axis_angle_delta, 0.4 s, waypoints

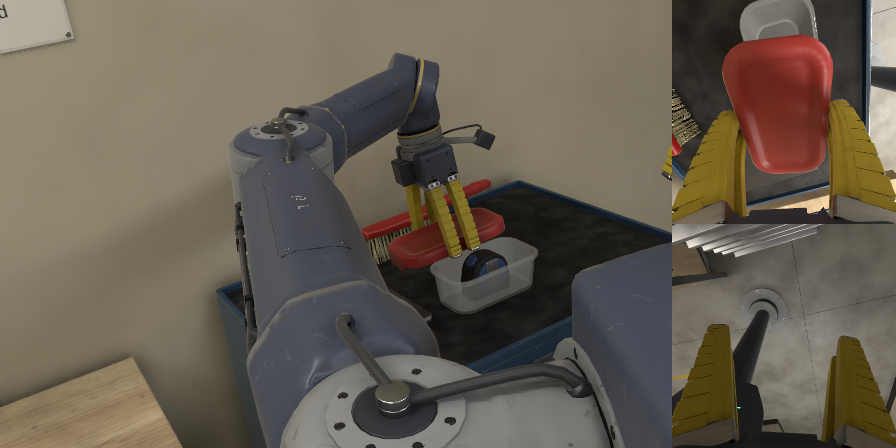R 429 -124 1255, 0 0 -100, 16 -99 0, 110. L 773 138 1061, -4 -13 -99, -94 -33 9, 94. Camera -229 235 1541, 92 6 -39, 0 -99 -14

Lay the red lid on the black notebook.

right position: 0.0 0.0 0.0
left position: -0.8 10.3 -0.2; rotation: 0.19 -0.13 -0.97 26.9; gripper: 7.4
